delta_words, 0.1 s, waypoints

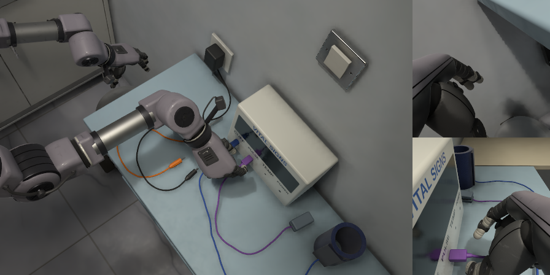R 158 946 368, 49 83 27, 38 7 -92, 18, tips 14 23 124, 22 69 125, 5 43 74, -11 40 66, -27 37 60. L -136 1122 703, 0 100 0, -79 0 -61, 96, tips 15 12 123, 26 -105 124, 5 -106 125, -16 -106 122, -40 -102 103. Camera 1855, 8 91 41, 100 -9 0

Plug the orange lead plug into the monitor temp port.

R left 18 down 1 cw 1 open 1t500500500i500500500m500500499r500500500l500500500 L right 0
